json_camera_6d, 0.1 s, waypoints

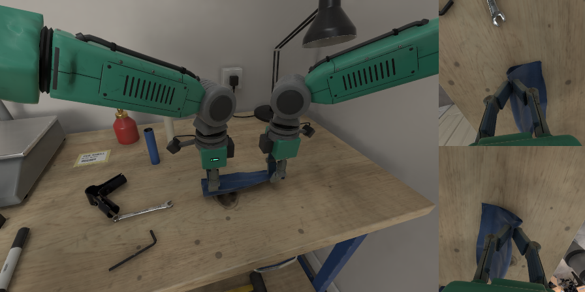R 141 78 516, 0 82 57, 21 56 -80, 6. L -17 96 488, 0 82 57, -20 -56 80, 3. Base. Head -14 34. Camera 1306, 0 -82 -57
{"right": {"position": [0.141, 0.078, 0.516], "rotation": [0.978, -0.119, 0.173, 0.210, 0.558, -0.803], "gripper": 0.006}, "left": {"position": [-0.017, 0.096, 0.488], "rotation": [-0.979, 0.114, -0.168, -0.203, -0.559, 0.804], "gripper": 0.003}, "base": [0.000, 0.000, 0.000], "head": [-0.251, 0.600]}

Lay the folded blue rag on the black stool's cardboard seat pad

{"right": {"position": [0.143, 0.061, 0.511], "rotation": [0.976, -0.124, 0.181, 0.220, 0.554, -0.803], "gripper": 0.001}, "left": {"position": [-0.016, 0.080, 0.483], "rotation": [-0.977, 0.118, -0.176, -0.212, -0.555, 0.805], "gripper": 0.001}, "base": [0.000, 0.000, 0.000], "head": [-0.251, 0.592]}
